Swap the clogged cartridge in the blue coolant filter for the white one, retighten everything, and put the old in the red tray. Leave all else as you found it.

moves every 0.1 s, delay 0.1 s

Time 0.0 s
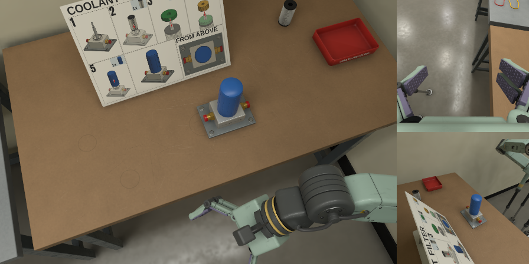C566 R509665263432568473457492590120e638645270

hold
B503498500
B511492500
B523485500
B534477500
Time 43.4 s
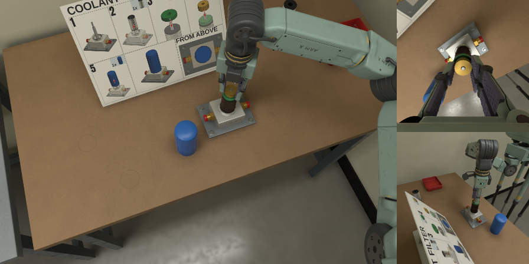C566 R525680361500600500600500498030e610646346

R500500500500438500500e499506502
R500500500500437500500
R501500500500437500500e500500500
R500500500500437500500e501497499
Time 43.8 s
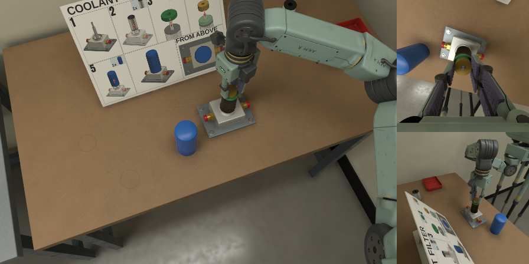C566 R525680361500600500565500576030e609649347

R500500500500436500500
R500500500500438500500e501498499
R500500501500437500500e501498499
R500500501500437500500
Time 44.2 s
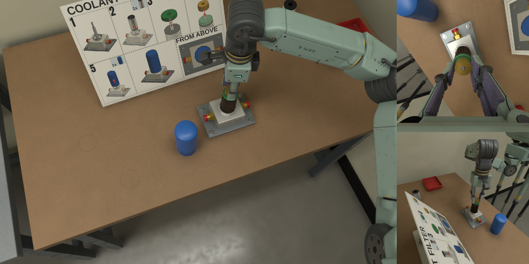C566 R525680360500600500480500598030e609648346

R500500501500437500500e500500500
R500500500500437500500
R500500500500437500500e500501500
R500500500500438500500e501498499
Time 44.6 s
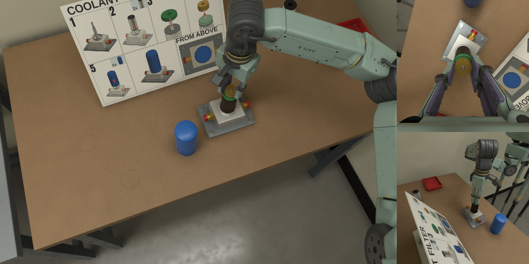C566 R525680361500600500411500546030e609649347

R500500500500438500500
R500500500500438500500e501497499
R500500500500437500500e501498499
R500500500500436500500
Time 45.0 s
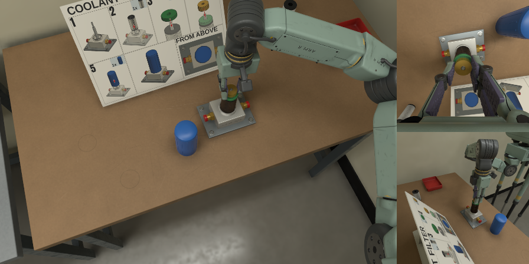C566 R525680361500600500409500459030e609648346

R500500500500441500515
R500500500500462500512
hold
R500500500500498500500
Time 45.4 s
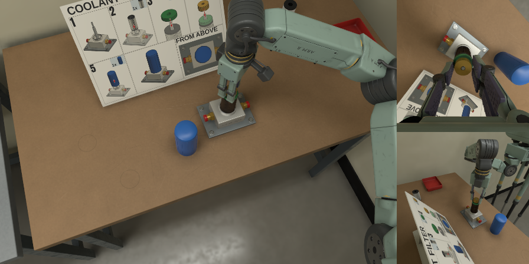C566 R525680361500600500444500417039e609651347

R500501500500504500500
R500500500500525500500
R500500500500548500500
R500499500500560500500
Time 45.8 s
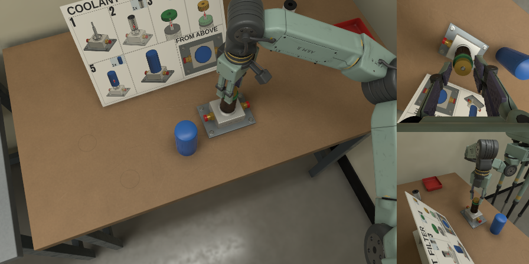C566 R525680361500600500420500439042e609649347

R500500500500563500500
R500500500500563501500
R500500500500564501500
R500500500500562500500e504482492
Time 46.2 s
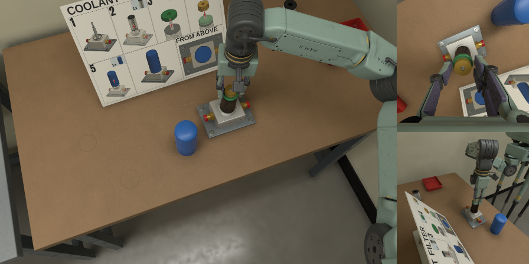C566 R525680361500600500403500525042e611643344

R500500500499562500500
R500500500500563500500e501493497
R500500500500563500500
R500500500500563500500e500501500
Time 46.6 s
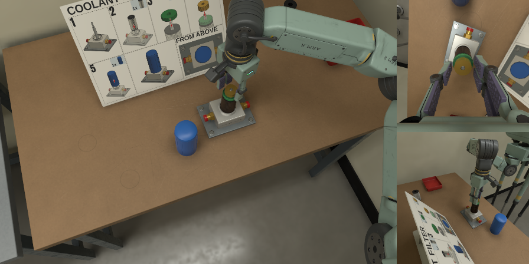C566 R525680361500600500459500591042e611639342

R500499500500563501500e501500500
R500500500500562501500e501503502
R500500500500562500500e500499500
R500500500500561500500e499502501
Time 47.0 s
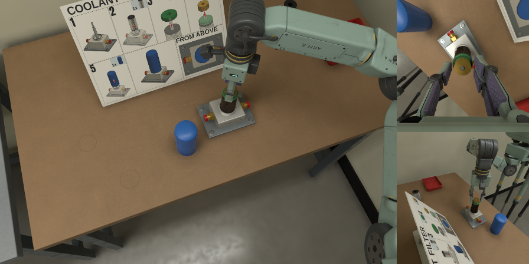C566 R525680361500600500545500589042e611639342

R500500500500562500500e499499499
R500500500500564500500e499502501
R500500500500564500500e500499500
R500500500500563500500e500499500
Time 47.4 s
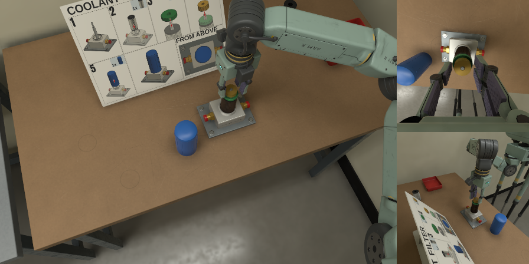C566 R525680361500600500598500520042e611639342

R500500500500562500500e500499499
R500500500500563500500e500500500
R500500500500563500500e500500500
R500500500500562500500
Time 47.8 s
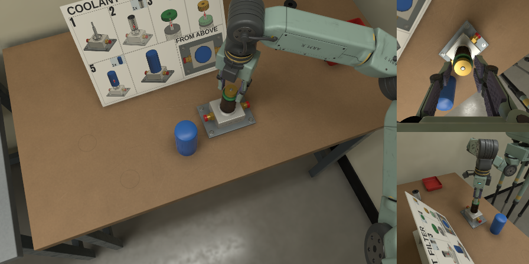C566 R525680361500600500583500445042e611639342

R500500500500558500460
R500499500500537500460
R500500500500516500460
R500501500499503500462
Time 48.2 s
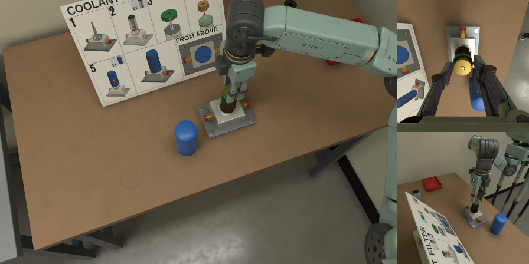C566 R525680361500600500531500405031e612635340

hold
R500500500500499500500
hold
hold
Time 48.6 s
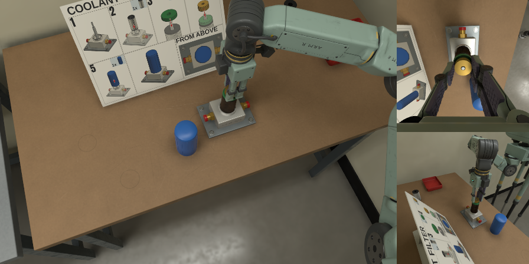C566 R525680361500600500531500405030e611635340

R500500499500496500500
R500500499500475500500
R500500499500452500500
R500500500500440500500e499520510
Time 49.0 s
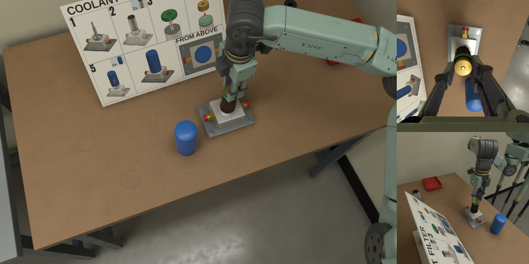C566 R525680361500600500561500421030e611637342

R500500500500438500500
R500500500500437500500
R500500500500436500500
R501500500500437500500
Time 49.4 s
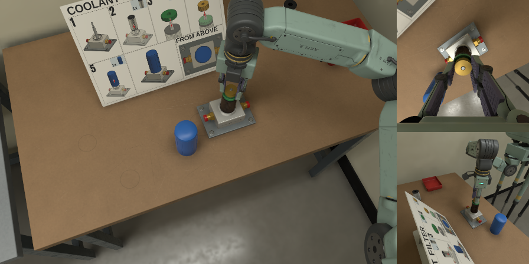C566 R525680361500600500600500497030e610644345

R501500500500437500500
R500500500500437500500e499508503
R500500500500436500500e500503501
R500500500500436500500
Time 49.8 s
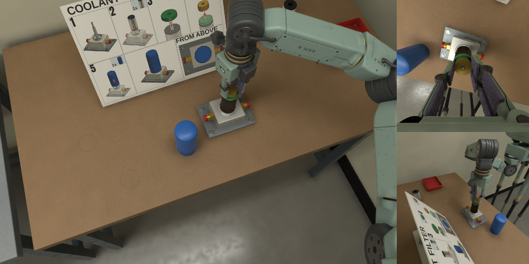C566 R525680361500600500564500577030e609648346

R500500500500438500500e501498499
R500500500500437500500
R500500501500438500500e500500500
R500500501500438500500e499499500
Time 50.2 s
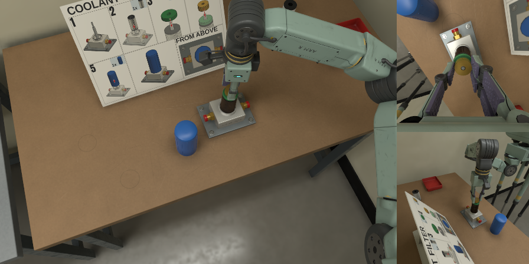C566 R525680360500600500480500598030e609648346

R500500501500438500500
R500500501500438500500e500498499
R500500500500438500500e501497499
R500500500500438500500
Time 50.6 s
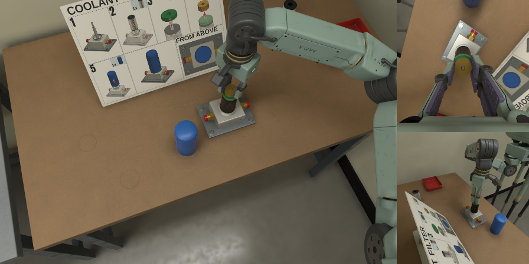C566 R525680361500600500412500547030e609648346

R500500500500436500500e501497499
R500500500500436500500
R499500500500438500500e500498499
R499500500500438500500e499500500
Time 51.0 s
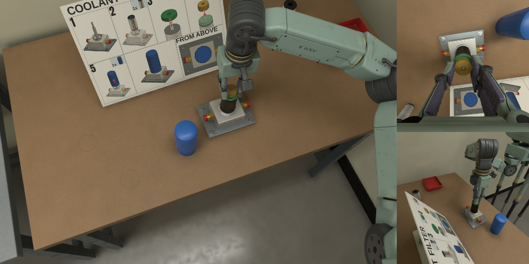C566 R525680361500600500409500458030e609648346

R500500500500442500500
R500500500500461500500
hold
hold
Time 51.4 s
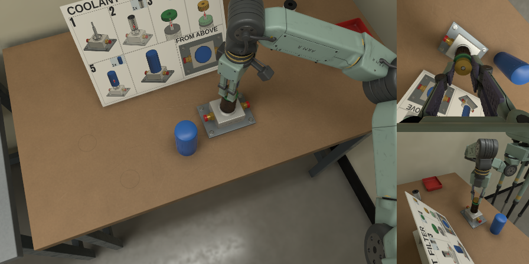C566 R525680361500600500444500417030e609649347

R500500500500500500500
hold
R500500500500500500515
R500500500500500500512
hold
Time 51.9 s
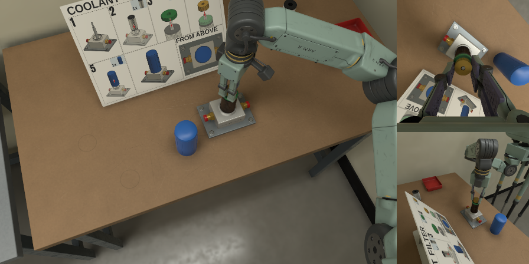C566 R525680361500600500445500417037e609649347

hold
R500500500500504500500
R500500500500525500500
R500500500500548500500
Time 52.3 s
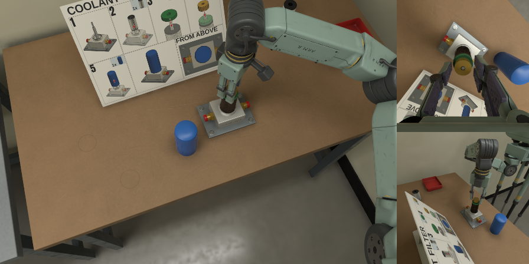C566 R525680361500600500434500425042e609649347

R500500500500560500500
R500500500500562500500e504483493
R500500500500562500500
R500500500500563500500
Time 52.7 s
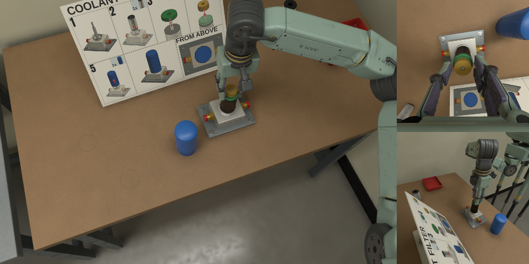C566 R525680361500600500400500490042e610644345

R500500500500564500500
R500500500500563500500e502495497
R500499500500564501500e501498499
R500500500500562501500e500503502
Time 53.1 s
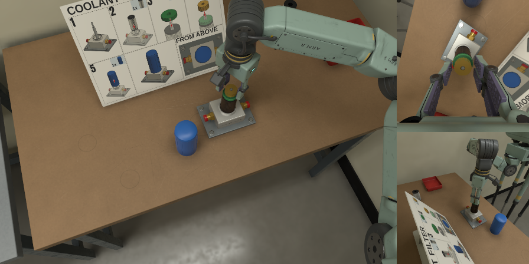C566 R525680361500600500440500580042e611639342

R500500500500562500500
R500500499500563500500e499500500
R500500500500563500500
R500500500500563500500e500503502
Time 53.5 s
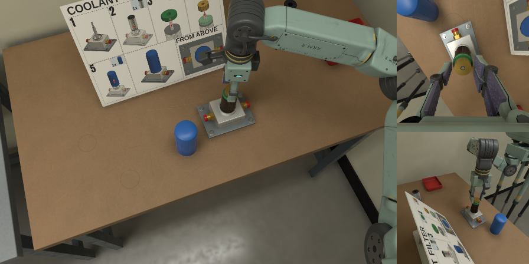C566 R525680361500600500523500597042e611638342

R500499500500564500500
R500501500500562500500e500504502
R500500500500563500500e500501500
R500500500500562500500e499505502
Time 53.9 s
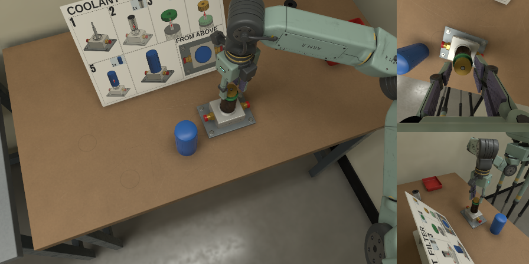C566 R525680361500600500591500541042e611639342

R500499500500562500500
R500500500500563500500e500502501
R500500500500564500500e500500500
R500501500500562500500e500502501
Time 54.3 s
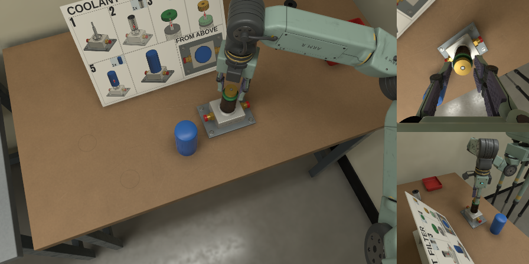C566 R525680361500600500589500455042e611639342

R500500500500562500500e500498499
R500500500500559500460
R500500500500538500460
R500500500500514500460
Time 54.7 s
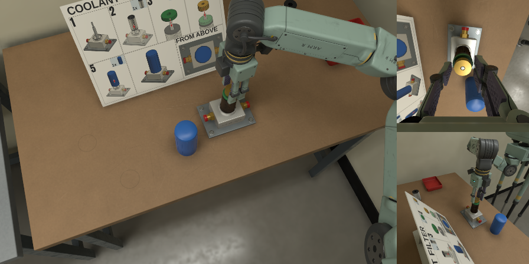C566 R525680361500600500536500407040e611637342

R500500500500502500462
hold
hold
hold
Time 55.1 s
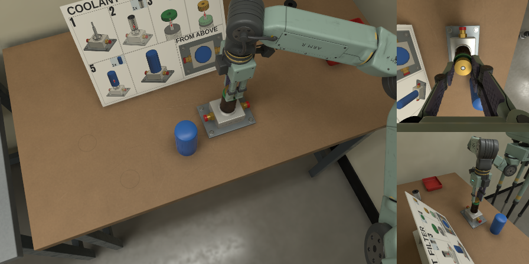C566 R525680361500600500531500405030e611636341

hold
R500500500500496500500
R500500500500475500500
R500500500500452500500
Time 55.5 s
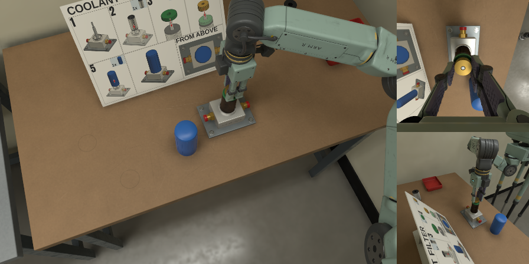C566 R525680361500600500544500410030e611637341

R500500500500441500500
R500500500500438500500e497519509
R500500500500438500500
R501500500500438500500
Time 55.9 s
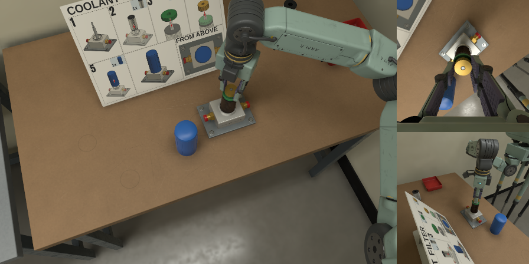C566 R525680361500600500594500465030e611642344

R500500500500437500500
R500500500500437500500e498507503
R500500500500436500500e499502501
R500500500500437500500
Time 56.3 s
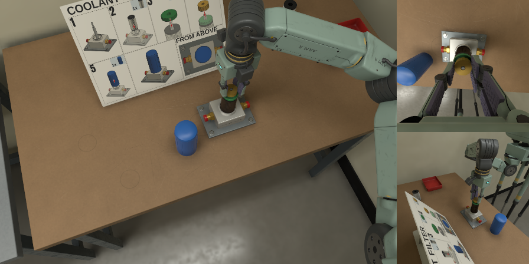C566 R525680360500600500580500560030e610647346

R500500501500437500500e500500500
R500500501500438500500
R500500500500437500500e500501500
R500500500500437500500e502496498
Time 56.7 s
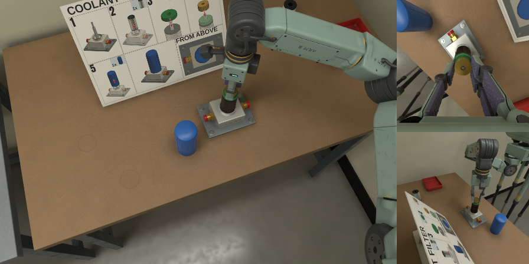C566 R525680361500600500514500599030e609648346

R500500500500436500500
R500500500500437500500e500499500
R500500500500437500500e500499500
R500500500500438500500
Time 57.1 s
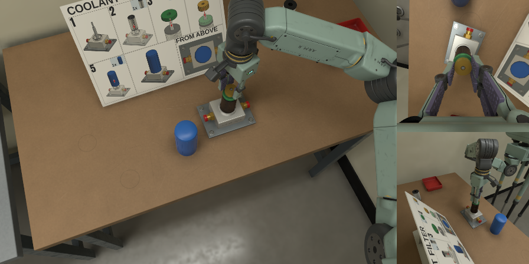C566 R525679361500600500431500572030e609648346

R500500500500438500500e500499499
R500500500500437500500
R500500500500437500500e501498499
R500500500500436500500e502497499
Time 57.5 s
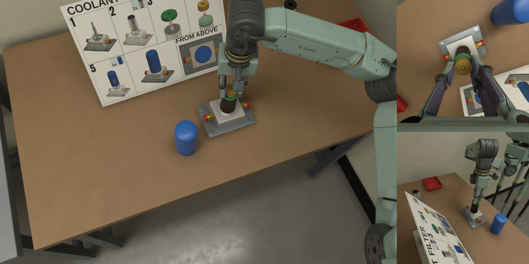C566 R525679361500600500400500493030e609648346

R500500500500436500500
R500500500500442500514
R500500500500461500512
hold
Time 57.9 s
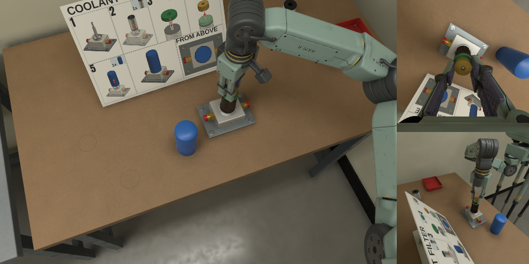C566 R525679361500600500440500420030e609649347

hold
hold
hold
hold
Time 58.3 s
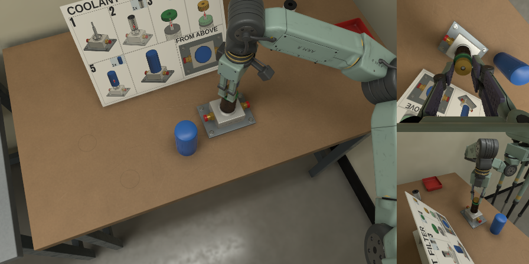C566 R525679361500600500444500417040e609650347

hold
R500500500500504500500
R500500500500524500500
R500500500500547500500
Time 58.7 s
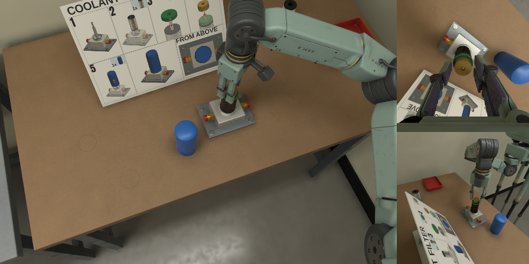C566 R525679361500600500434500425042e609649347

R500500500500560500500
R500500500499563500500
R500499500500562501500
R500500500500562500500
